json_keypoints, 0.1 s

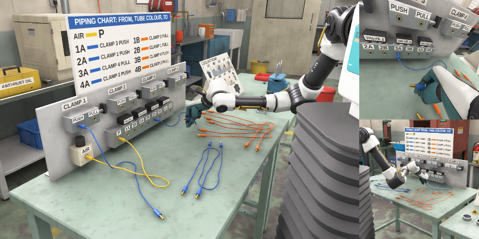R 450 -475 41, 31 15 -94, 42 -91 0, 0, tips 8 50 119, 19 42 121, 6 45 63, -10 43 56, -22 42 51. Base. Camera 486 638 528, 0 -92 -38, -100 0 1
{"arm": {"points": [413.3, -492.5, 154.1, 445.9, -465.9, 41.3, 454.4, -484.0, 41.2], "thumb": [8.2, 49.9, 119.1], "index": [18.5, 42.3, 120.8], "middle": [6.0, 45.3, 63.0], "ring": [-10.1, 43.1, 55.7], "little": [-21.8, 42.0, 51.1]}, "base": [0.0, 0.0, 0.000]}

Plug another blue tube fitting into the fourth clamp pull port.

{"arm": {"points": [413.0, -475.3, 144.3, 444.0, -445.8, 31.8, 454.1, -463.1, 31.8], "thumb": [16.6, 56.1, 117.1], "index": [19.9, 35.6, 117.3], "ring": [-10.2, 43.4, 55.4], "little": [-21.1, 41.2, 51.8]}, "base": [0.0, 0.1, 0.000]}
